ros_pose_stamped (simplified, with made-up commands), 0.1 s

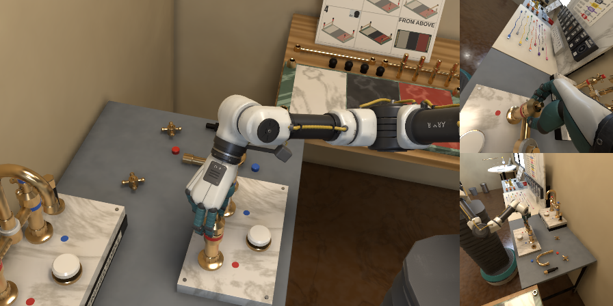R 409 -332 160, 0 0 -100, 59 81 0, 34, tips 14 21 124, 24 71 125, 6 70 125, -10 42 56, -22 42 51. Base. Camera 513 281 938, -14 -71 -69, -99 12 8
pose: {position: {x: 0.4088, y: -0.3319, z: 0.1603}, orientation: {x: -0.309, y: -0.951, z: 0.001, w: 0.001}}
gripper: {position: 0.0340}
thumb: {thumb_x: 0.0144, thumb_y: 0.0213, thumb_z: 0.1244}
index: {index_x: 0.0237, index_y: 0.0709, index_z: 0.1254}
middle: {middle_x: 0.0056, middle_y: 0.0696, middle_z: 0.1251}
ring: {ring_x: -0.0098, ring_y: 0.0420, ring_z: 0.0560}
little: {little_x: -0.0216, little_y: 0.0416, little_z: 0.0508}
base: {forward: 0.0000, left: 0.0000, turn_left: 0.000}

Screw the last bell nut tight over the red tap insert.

pose: {position: {x: 0.4083, y: -0.3310, z: 0.1599}, orientation: {x: -0.419, y: -0.908, z: 0.000, w: -0.001}}
gripper: {position: 0.0191}
thumb: {thumb_x: 0.0170, thumb_y: 0.0382, thumb_z: 0.1205}
index: {index_x: 0.0226, index_y: 0.0624, index_z: 0.1235}
middle: {middle_x: 0.0059, middle_y: 0.0614, middle_z: 0.1223}
ring: {ring_x: -0.0099, ring_y: 0.0419, ring_z: 0.0560}
little: {little_x: -0.0212, little_y: 0.0412, little_z: 0.0513}
base: {forward: 0.0000, left: 0.0001, turn_left: 0.000}
